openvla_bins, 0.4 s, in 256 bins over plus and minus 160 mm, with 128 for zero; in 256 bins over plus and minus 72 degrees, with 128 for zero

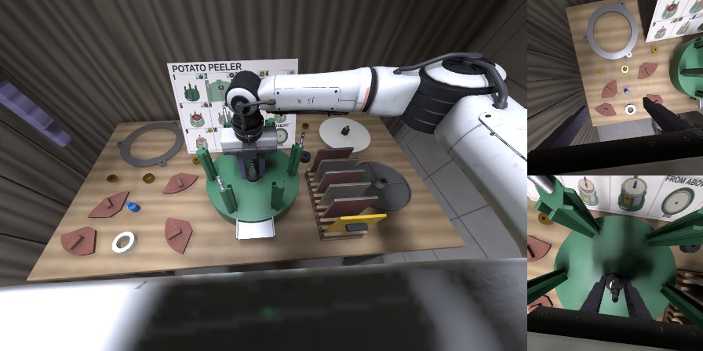R -33 -5 538, 0 56 83, 100 -6 4, 40. L -463 -70 341, 0 56 83, 100 -4 3, 128. Base. Head -3 56. Camera 527, 0 -56 -83

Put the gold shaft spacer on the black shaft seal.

128 128 128 128 128 128 116 128 128 128 128 128 128 255 128 128 128 128 128
